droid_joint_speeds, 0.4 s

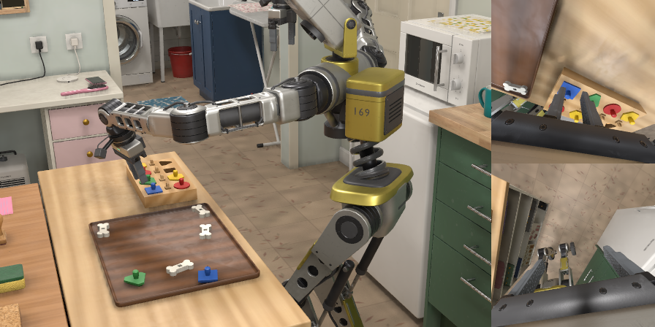R joints 125 57 -90 100 116 -115 49, 378 -278 346, 0 0 -100, 0 -100 0, 110. L joints 85 62 -89 74 -74 89 79, 467 379 87, -11 -28 -95, 93 -38 0, 29. Torso joints 369. Base. Camera -745 1698 800, 51 -78 -36, -84 -54 -3

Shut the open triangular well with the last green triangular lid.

[0.00, 0.00, 0.00, 0.00, 0.00, 0.00, 0.00, 0.00, -0.08, 0.75, 0.01, 0.39, -0.21, -0.04, -0.38, 0.73, 0.000, 0.000, 0.000, 0.000]
